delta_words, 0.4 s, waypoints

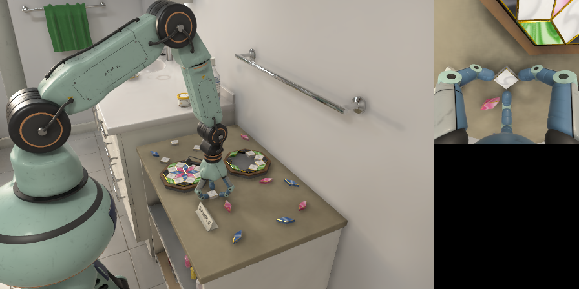R -19 725 889, 0 100 0, 78 0 62, 44, tips 0 -31 132, 26 15 132, -25 15 132. Base. Camera 732, 0 51 86, 100 1 0

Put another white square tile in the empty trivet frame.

R down 3 close 5t500503500i496498500m504498500 B500500500
